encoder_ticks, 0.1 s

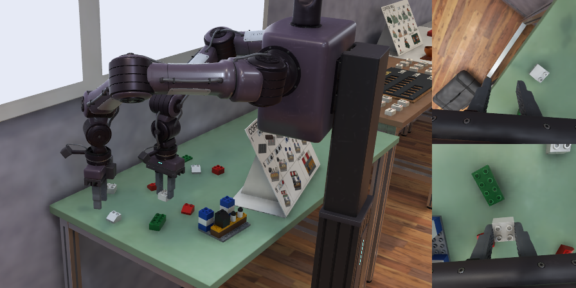R joints 84 -8 -115 75 -65 -1 93, 413 93 77, 1 0 -100, 99 -15 1, 31. L joints 97 44 -125 88 -59 6 -28, 511 279 112, 0 0 -100, 31 -95 0, 38. Torso joints 800. Base. Camera -377 1435 917, 39 -83 -40, -90 -44 4
3003,1957,743,2904,1306,2042,3110,31,3154,2544,622,3048,1371,2116,1734,38,800,0,0,2048

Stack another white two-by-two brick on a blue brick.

3001,1965,782,3011,1263,1998,3219,0,3154,2544,622,3047,1371,2116,1734,38,800,0,0,2048
